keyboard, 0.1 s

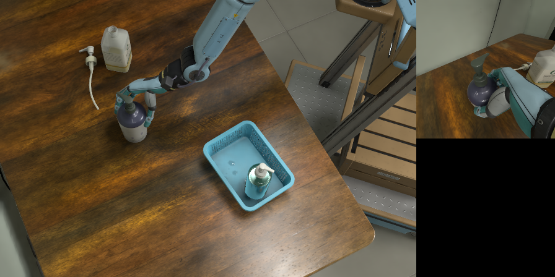R -164 1487 719, -29 75 -59, -90 0 44, 70, tips 15 7 125, 21 93 125, 4 93 125, -13 89 122, -27 90 109. Camera 1591, 2 91 40, 100 -3 0

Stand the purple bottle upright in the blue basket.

> r3 x15 middle 0 -1 0
